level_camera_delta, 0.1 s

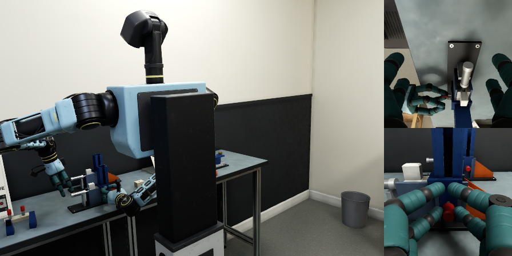R -414 511 1319, -63 -2 78, 78 0 63, 2, tips 19 -11 127, 19 7 126, -19 15 130, -19 -14 130. L -574 448 1211, 20 97 16, -63 0 78, 104, tips 19 60 131, 19 -60 131, -19 -60 131, -19 60 131. Base. Camera 579, -1 17 99, 100 4 0

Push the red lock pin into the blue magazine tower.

R498500503500500500498t500519489i500473481m500462473r500538473 L500500500500500500499i500500500m500500500r500500500 B500500500
